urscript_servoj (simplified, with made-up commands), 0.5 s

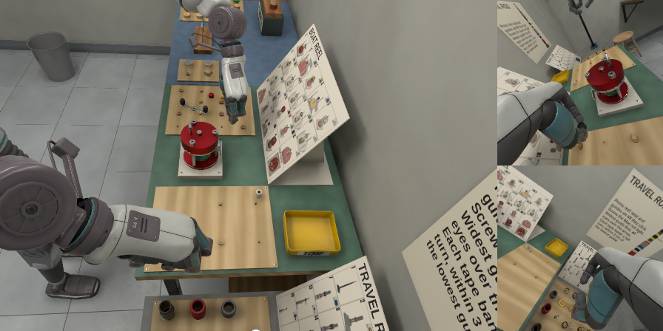R joints 97 82 -104 123 50 -52 56, 572 -404 229, 1 0 -100, 100 -1 1, 10, tips 24 37 133, 26 79 135, 9 55 92. L joints 89 41 -108 86 110 -34 -43, 698 106 76, 1 0 -100, -29 96 0, 3, tips 21 -42 153, 24 -76 155, 9 -54 82. Torso joints 559. Base. Camera 643 -603 728, 11 62 -78, 99 -7 8
right: servoj([1.6988, 1.4390, -1.8128, 2.1438, 0.8732, -0.9063, 0.9782])
right: rq_move(234)
right: set_thumb([0.024, 0.037, 0.133])
right: set_index([0.026, 0.079, 0.135])
right: set_middle([0.009, 0.055, 0.092])
left: servoj([1.5515, 0.7076, -1.8809, 1.5017, 1.9187, -0.5884, -0.7557])
left: rq_move(249)
left: set_thumb([0.021, -0.042, 0.153])
left: set_index([0.024, -0.076, 0.155])
left: set_middle([0.009, -0.054, 0.082])
set_torso([0.559])
set_base([0.000, 0.000, 0.0000])

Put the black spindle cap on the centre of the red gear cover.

right: servoj([1.7005, 1.4404, -1.8114, 2.1447, 0.8740, -0.9067, 0.9771])
right: rq_move(233)
left: servoj([1.6795, 0.6959, -1.8966, 1.6986, 1.8585, -0.6482, -0.6269])
left: rq_move(255)
left: set_thumb([0.022, -0.052, 0.150])
left: set_index([0.026, -0.066, 0.152])
left: set_middle([0.009, -0.055, 0.079])
set_base([0.000, 0.000, 0.0002])
